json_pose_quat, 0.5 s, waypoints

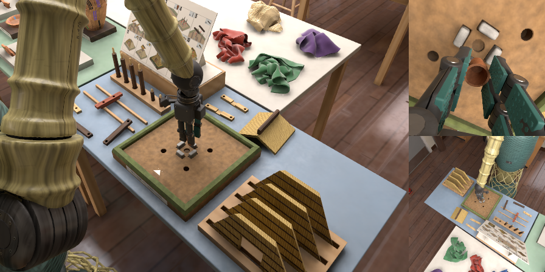R 595 -169 81, 0 -1 -100, 100 5 0, 25. Base. Camera -41 -617 877, 59 37 -72, 53 -85 0
{"arm": {"position": [0.595, -0.169, 0.081], "rotation": [0.003, 0.688, 0.725, -0.004], "gripper": 0.025}, "base": [0.000, 0.000, 0.000]}

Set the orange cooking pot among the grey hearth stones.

{"arm": {"position": [0.591, -0.155, 0.053], "rotation": [-0.001, 0.688, 0.725, -0.002], "gripper": 0.015}}
